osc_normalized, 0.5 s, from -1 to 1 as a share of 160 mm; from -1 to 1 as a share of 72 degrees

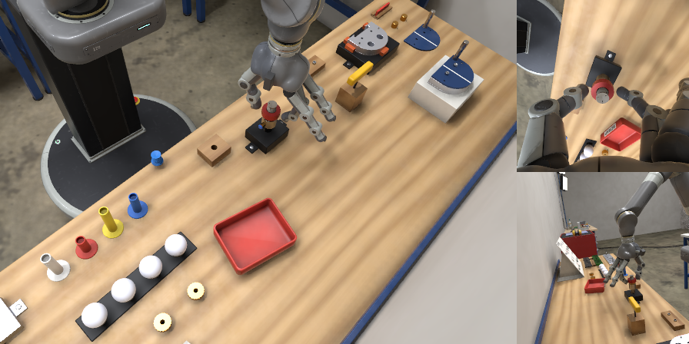R 530 178 110, 0 0 -100, 91 40 0, 49, tips 0 -38 176, 30 124 157, 0 35 178, -30 124 157. Camera 904 -278 809, -33 40 -86, 66 75 9

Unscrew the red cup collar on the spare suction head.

[0.001, -0.005, -0.001, -0.004, -0.003, -0.796, 0.35, 0.000, 0.000, 0.000, 0.000, 0.000, 0.000, 0.000, 0.000, 0.000, 0.000, 0.000, 0.000]
